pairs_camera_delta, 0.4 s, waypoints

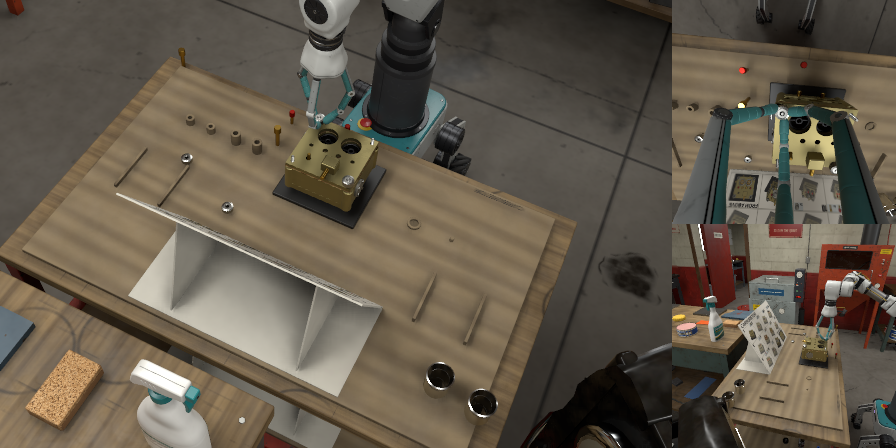R -31 -206 1497, -7 56 83, 64 66 -40, 14, tips 0 -16 200, 8 8 198, -11 7 198. Base. Camera 1250, 7 -56 -83

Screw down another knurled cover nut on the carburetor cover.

position x=+0 y=+0 z=+2 rotation rx=-0.3 ry=+3.2 rz=+4.7 grip=-13 thumb thumb_x=+0 thumb_y=+15 thumb_z=-5 index index_x=-12 index_y=-10 index_z=-6 middle middle_x=+14 middle_y=-9 middle_z=-5 | base forward=+0 left=+0 turn_left=+0.0
